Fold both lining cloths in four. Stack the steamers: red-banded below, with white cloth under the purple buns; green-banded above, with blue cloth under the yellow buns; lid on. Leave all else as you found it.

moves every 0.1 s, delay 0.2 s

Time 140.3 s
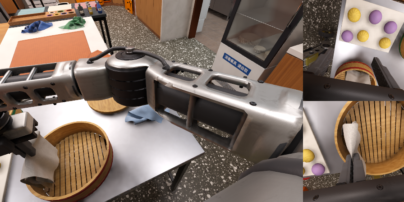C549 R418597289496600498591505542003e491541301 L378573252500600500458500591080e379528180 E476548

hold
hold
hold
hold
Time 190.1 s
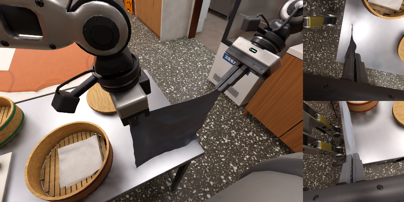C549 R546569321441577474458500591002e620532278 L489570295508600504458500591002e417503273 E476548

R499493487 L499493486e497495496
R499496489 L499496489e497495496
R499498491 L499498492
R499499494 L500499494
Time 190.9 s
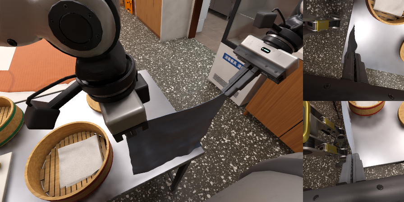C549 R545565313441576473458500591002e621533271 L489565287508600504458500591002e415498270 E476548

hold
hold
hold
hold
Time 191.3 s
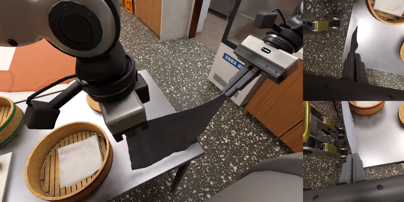C549 R546565313441576473458500591002e621533271 L489565287508600504458500591002e415498270 E476548

hold
hold
hold
hold
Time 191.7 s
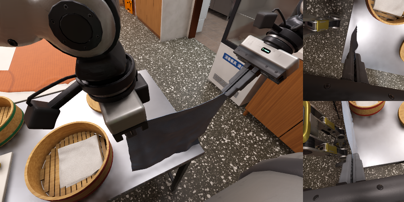C549 R546565313441576473458500591002e621533271 L489565287508600504458500591002e415498270 E476548

hold
hold
hold
hold
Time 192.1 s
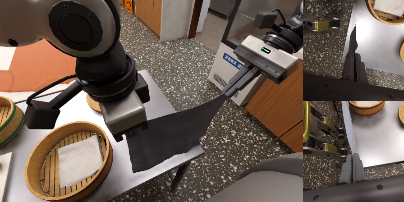C549 R546565313441576473458500591002e621533271 L489565287508600504458500591002e415498270 E476548

hold
hold
hold
hold
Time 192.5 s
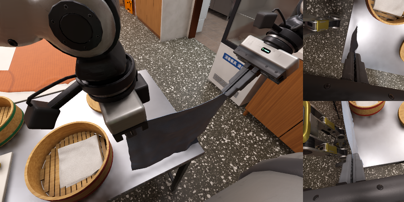C549 R546565313441576473458500591002e621533271 L489565287508600504458500591002e415498270 E476548

hold
hold
hold
hold
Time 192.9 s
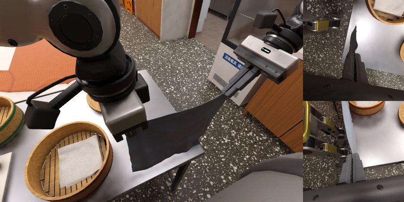C549 R546565313441576473458500591002e621533271 L489565287508600504458500591002e415498270 E476548

R500502499 L500502499
R501505498 L501505498
R502508497e501503495 L501508497
R502510497e500506496 L501510497
R501510498e501503496 L501511498
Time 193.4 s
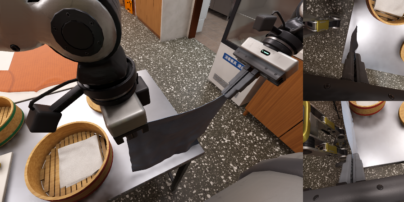C549 R546566312441576473458500591002e622533270 L489567286508600504458500591002e415498270 E476548

R500510499 L501510499
R500510501 L500509500
R499509503 L499509502
R497508506 L497508506
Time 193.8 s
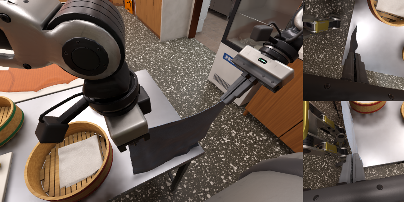C549 R546571311441576473458500591002e622534269 L490571286508600504458500591002e416500271 E476548

R496507509 L495507510
R495506510 L495506511
R495505510 L495506510
R496505510 L495505509
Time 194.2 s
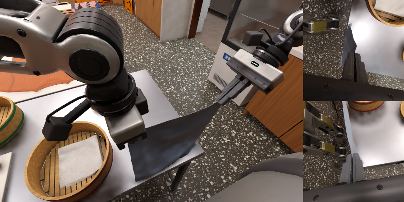C549 R545574314441576473458500591002e621533271 L488575289508600504458500591002e415502272 E476548

R495505510 L496504509
R495504510 L496504510
R495504510 L495504510
R496504510 L495504510e499501500
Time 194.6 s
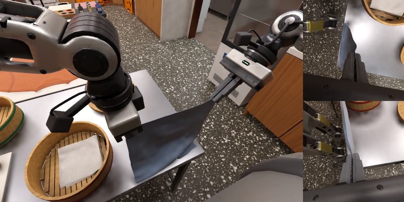C549 R543576319441576473458500591002e620532276 L486577293508600504458500591002e414504272 E476548

R496505509 L495504510
R496505509 L496505509
R495505509 L495506509
R495506509 L495506510
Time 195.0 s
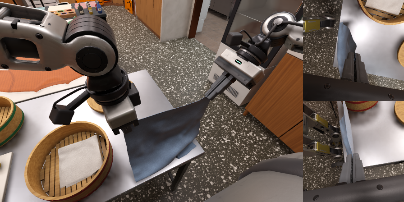C549 R541578323441576473458500591002e618531281 L484579297508600504458500591002e414506272 E476548

R496506509 L496506509
R497506509 L496505508
R497505508 L497505507
R497504506 L497504506
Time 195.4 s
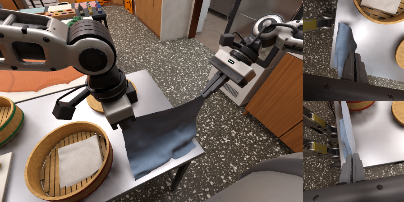C549 R539581327441576473458500591002e617531285 L482581301508600504458500591002e413508273 E476548

R498503504 L498503504
R499502502 L499502503
hold
L500500500
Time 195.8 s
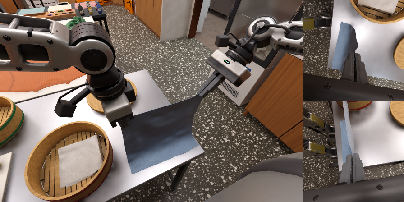C549 R538582329441576473458500591002e615530288 L481583303508600504458500591002e413510273 E476548

hold
hold
hold
hold
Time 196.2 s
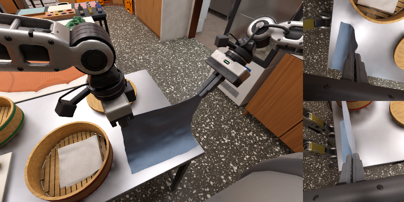C549 R538583329441576473458500591002e615530288 L481583304508600504458500591002e413510273 E476548

hold
hold
hold
hold
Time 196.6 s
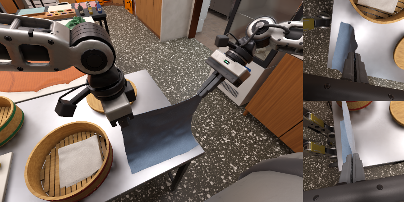C549 R538583329441576473458500591002e615530288 L481583304508600504458500591002e413510273 E476548

hold
R502500502 L502500502
R504500504 L504500504
R505500506 L505500506
R505500508 L506500507
R506500509 L506500509
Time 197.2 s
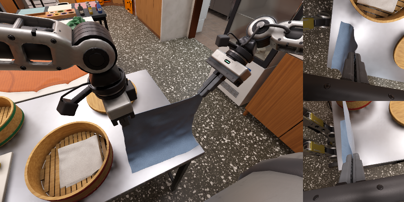C549 R539583330441576473458500591002e615530288 L482583304508600504458500591002e414510274 E476548

R506500510 L506501510
R505501510 L506501510
R504501510 L504501509
R503501509 L503501509
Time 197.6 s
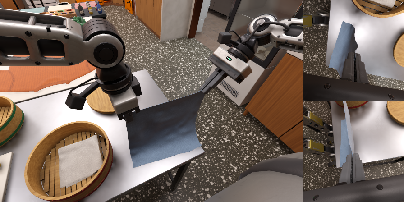C549 R541583334441576473458500591002e614530290 L485583308508600504458500591002e417511276 E476548

R502501508 L502501509
R500503508 L501503509
R499505509 L499505508e504501502
R497509510 L497509509
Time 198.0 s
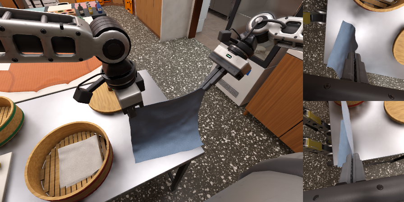C549 R543583338441576473458500591002e613530292 L486584312508600504458500591002e420513277 E476548

R496513510 L496512510
R495516510 L495515511
R494516511 L494516511
R494515511 L494516511
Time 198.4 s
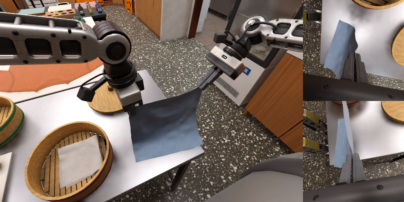C549 R542587342441576473458500591002e610530296 L485587316508600504458500591002e421515278 E476548

R494514511e490499513 L494515511
R495514510e491499512 L494514510
R495514511e490500512 L494513510
R494514511 L494514511
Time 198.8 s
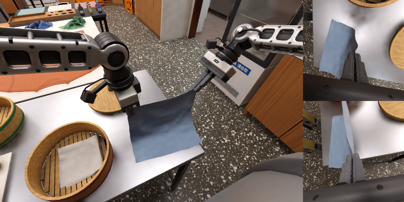C549 R539594346441576473458500591002e606531302 L483594321508600504458500591002e421520279 E476548

R493514511 L494514511
R494514510 L494514510
R495512510 L494512510
R496510508 L495509508
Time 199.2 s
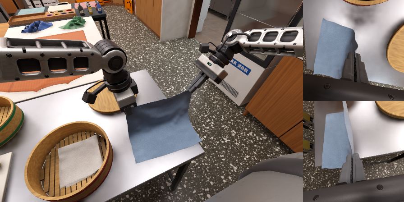C549 R537600351441576473458500591002e601531307 L480600325508600504458500591002e422524280 E476548

R496507506 L497507506
R498504503 L498504503
hold
hold
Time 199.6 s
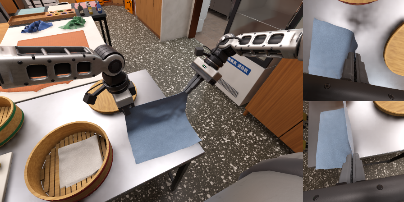C549 R535604355441576473458500591002e597533311 L478604329508600504458500591002e423528280 E476548

hold
hold
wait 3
R500501497501500500500 L500501500500501500500
R501501493501501500500 L499501499501501500500
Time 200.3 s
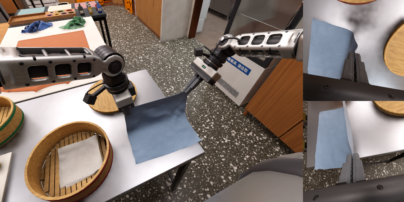C549 R535604355441576473458500591002e597533311 L478605329508600504458500591002e423528281 E476548

R502502490501502501500 L499502497502502501500e499497500
R502503488502502501500 L499503496502502501500e498495499
R503505486503502501500 L500504495502502501500
R504506485503503501500 L500505493502503501500
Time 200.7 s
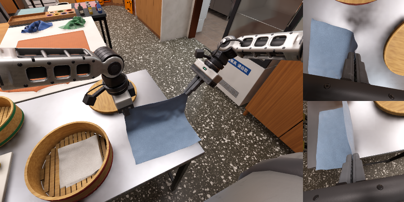C549 R535605352441576475460498591002e599533309 L478605329508600505460498591002e422528280 E476548

R504506484502503501500 L500505492502503501500
R504506485502502501500 L500505492503503501500
R504506485503502502500 L501506492504502501500
R505507485504501502500 L502507490504501502500
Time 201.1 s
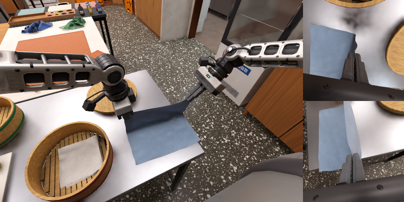C549 R536607346439577481463494593002e605533303 L478608326506599508463495593002e421527280 E476548

R505507486504501502500 L504507488504501502500
R505507487504501501500 L505507486504501502500
R505508487505501501500 L505508485504501501500
R505508487505501502500 L506508485505501501500
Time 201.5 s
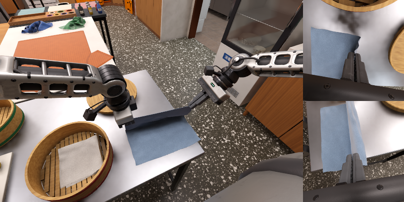C549 R538610340436576486466488593002e610533297 L479610322504599514466488593002e420526280 E476548

R505509487505501502500 L506509486505501502500e506496502
R505509488505501502500 L505509487505501502500
R505510488505500502500 L505510488505501502500
R504510488505500502500 L504511488505500502500
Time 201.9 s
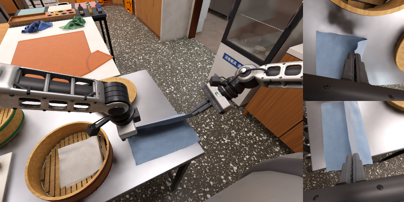C549 R540614334434575493468480593002e614533291 L481614315502598521467481593002e421525280 E476548

R504511489505500502500 L504511489504500502500
R504512490505500502500 L504511489505500502500
R504513490505500501500 L504512490505500502500
R504512490505500501500 L504513490505500502500
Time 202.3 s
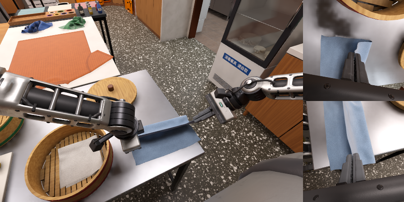C549 R542618329432574499468472591002e616533287 L483618310500596528468474591002e424526281 E476548

R504512490505500502500 L503513490505500502500
R503512491505500502500 L503512491505500502500
R503513492504500502500 L503512492505500502500
R502512493504500502500 L503512492505500501500e504516500
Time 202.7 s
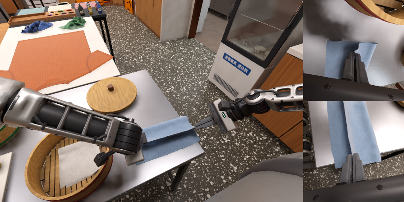C549 R544624325430572504469465588002e616533286 L484624306497594535469466589002e427531282 E476548

R502509494504500501500 L502509494504500501500e501516499
R501506495503500501500 L501507496503500501500e498515498
R501503498
hold
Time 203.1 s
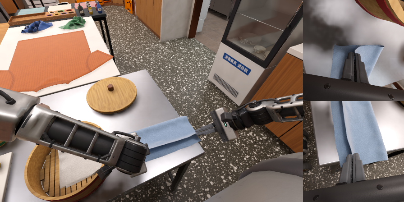C549 R545628321429570509470459586002e616533286 L485628302495591541470459586002e429537282 E476548

R500501500
hold
hold
R500502499 L500502499
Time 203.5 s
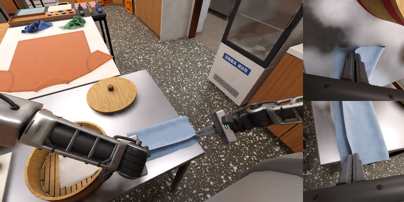C549 R545630321428569510470458586002e616534287 L486630302495590543470458586002e429539282 E476548

R501503499 L500504498
R501504498 L500505498
R501504498 L501505498
R501505499 L501504498
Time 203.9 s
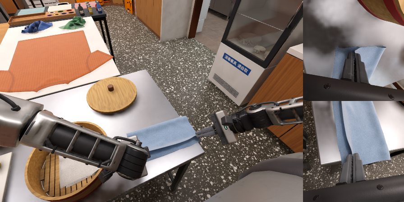C549 R545630321428569509470458586002e616534287 L486630302495590543470458586002e429540282 E476548

R501504499 L501504498
R500502499
hold
hold
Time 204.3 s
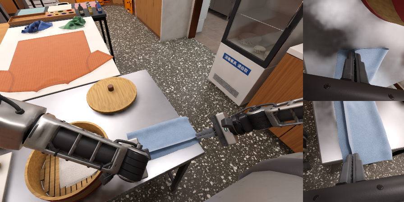C549 R545632320428569509471458586002e615534288 L486632301495590543470458586002e430541281 E476548

R500500500501500500522 L500500500500500500522
hold
R500500500500500500500
hold
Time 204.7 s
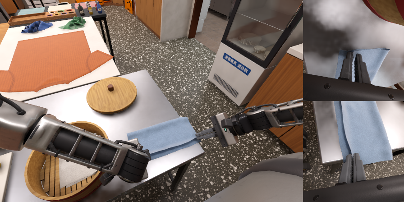C549 R545632320428569510470457585016e615535288 L486633301495590543470458586022e430542281 E476548

hold
hold
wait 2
R502498499500500500504 L501497499500500500504
R505495498 L501494497500500500503
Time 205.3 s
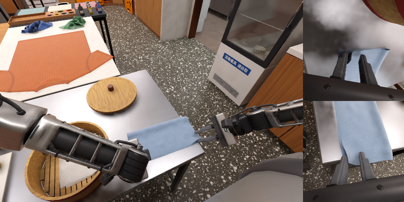C549 R545632320428569510470457585024e615535288 L486633301495590543470458586024e430542282 E476548

R509492498 L502491495
R511490498 L502489494
R510489499 L501487494500500500503
R509490500499500500504 L499486494500500500505
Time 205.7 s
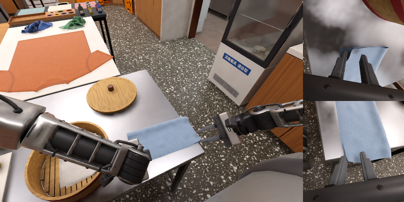C549 R548630319428569510470457585028e616533285 L487630299495590543470458586027e430540282 E476548

R508492501495502500500 L498485495498499500500
R507494503491505499500 L496484496497499500503
R506495505489507499500 L494483496496499499500
R506495505487508499504 L493481495496499499500
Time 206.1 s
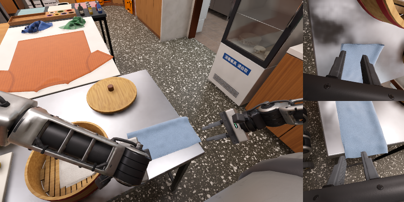C549 R552626319429570508472462588032e619531280 L486623297495591541469459586035e428537282 E476548

R507496505486509499500e500499500 L492480496496499499500e489481497
R507496506487509500500e500500502 L491480497496499500505
R506496507487509500500 L490479497495499499500
R506496506486508499503 L488478497495499499500
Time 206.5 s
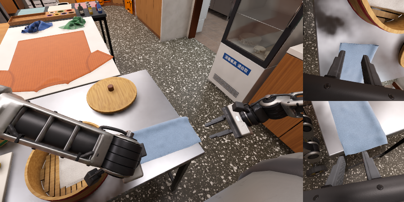C549 R555624321430572503484480597036e619530280 L483615295495593536468465588040e423530281 E476548

R505496505486508499500 L488478497496499499500
R505497506487509499500 L487479496496499499505
R505497506487508499500 L486480496495499500500
R505497505487508500504 L485481497495499500500
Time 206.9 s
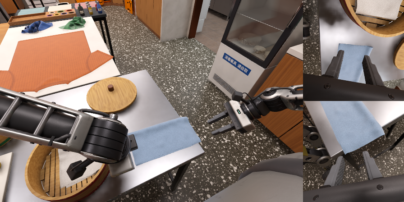C549 R557622324431572497496500600039e618530281 L478605294496595530466471590045e416522277 E476548

R505498504487509500500 L484483497496498499500
R504499504486509499500 L484484496496498499505
R502499503486508499500 L483486495496499499500
R502499503487508499503 L482488495495499499503
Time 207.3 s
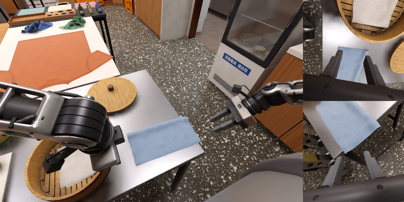C549 R560621326430571492509520597043e617531283 L471597292497597523464477590050e408516272 E476548

R502499503488508499500 L481490495496499500500
R501499502488508500500 L479491495497499500504
R500500502488507500500 L477493494497499499500
R500501503488507499503 L474493493497499499504e480494476
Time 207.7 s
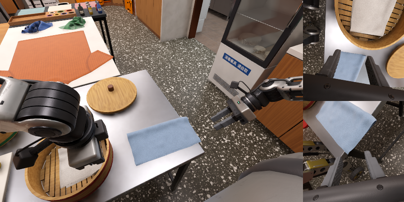C549 R560621327430570486521539590046e616532286 L463592290497598517462483591057e400513266 E476548

R499502503488507499500 L471493492497500500500
R499501503488508499500 L469493491497500500504
R499502504488508499500 L466493490498499500500
R498503504489507500500 L463494489498499500504
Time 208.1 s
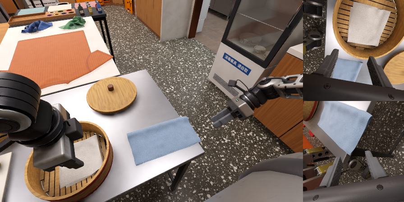C549 R560621328429567481531554578049e615534289 L451589287498599513462488592065e391510255 E476548

R498503504489507500500 L461494489497499500500
R498503504488507499503 L459494489497499500504e482502458
R497504504488507499500 L457495488497499500500e484504456
R496505504488508499500 L455496487497499500503e487509456
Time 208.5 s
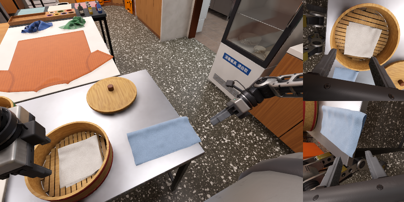C549 R560622330427564478539567564049e613536292 L435586282499600509460491591073e381511239 E476548

R497505504488508499500 L453496487497499500500e490510456
R497505505489507499503 L452496486497500500504e493511457
R495505505489507500500 L450496486498500500500e496513458
R495505505488507500500 L449498486498499500504
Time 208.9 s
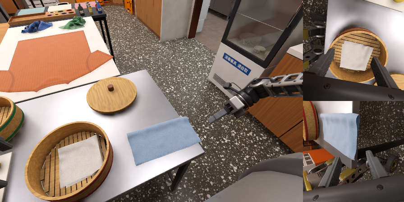C549 R558624332425561475546576545055e610539296 L415584277500600505459495591080e374515219 E476548

R496506504488507499500 L450498486497499500500
R496506504490507499500 L454499487
R496505503492505500500 L463499490498500500500
R498503502495503500504 L473500492
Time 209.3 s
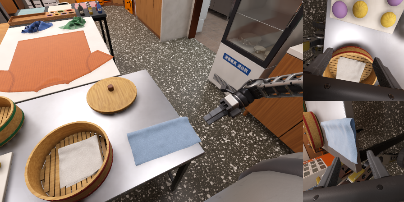C549 R556627334422557473550582526055e606542300 L394583271501600502459499591084e373521202 E476548

R499502502497502500500 L485500496499499501500
L495500499499499501504
R500500500500500500497
hold
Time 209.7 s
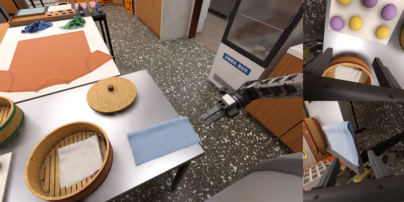C549 R555628335421554472551584518059e604544302 L384583268501600500458500591084e374524197 E476548

L500500500500500500497
hold
hold
R498503499500500501500
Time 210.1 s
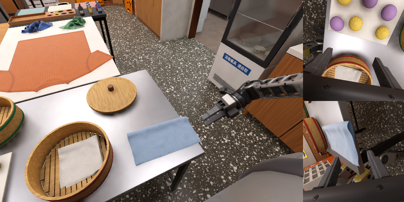C549 R555628335421554472551584518056e604544302 L384583268500600500458501591085e374523197 E476548

R495505498499500503500
R491507497498500505500
R489508496498500506500
R488508496498500506500
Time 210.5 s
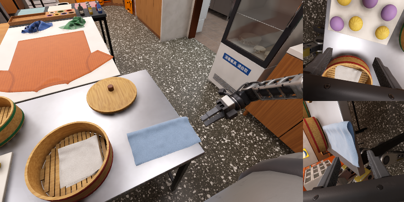C549 R554629335419552472549586517056e603546303 L384583268500600500458501591085e374523197 E476548

R486508496497499506503
R485508495498499505500
R485507495499500504496
R486505495
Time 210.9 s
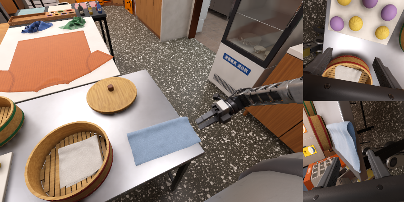C549 R548633333415543469541590515059e599552305 L384583268500600500458501591085e374523197 E476548

R487505495
R490503496
R492502497
R496501499
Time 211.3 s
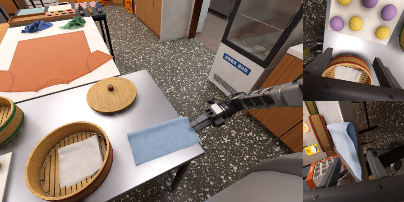C549 R542635330414541469538591514053e597555305 L384583268500600500458501591085e374523197 E476548

hold
hold
R500500500500500500460
R500500500500500500460
